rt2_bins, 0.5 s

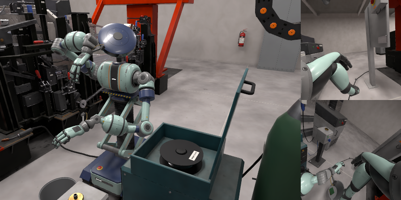R 451 48 1030, 0 0 -100, 100 0 0, 96, tips 15 -12 123, 21 106 124, 4 106 125, -13 107 122. L 655 27 711, 44 -52 -73, -88 -10 -46, 63, tips 15 -8 124, 21 -86 125, 4 -86 125, -12 -87 121. Camera 1276 902 1351, -82 -43 -37, -46 89 1

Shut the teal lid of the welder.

0 128 128 128 128 128 128 0 128 128 128 128 128 128 128 128 128 128 128 128 115 194 197 73 110 165 86 128 128 128 128 128 128 128 128 128 128 128 128
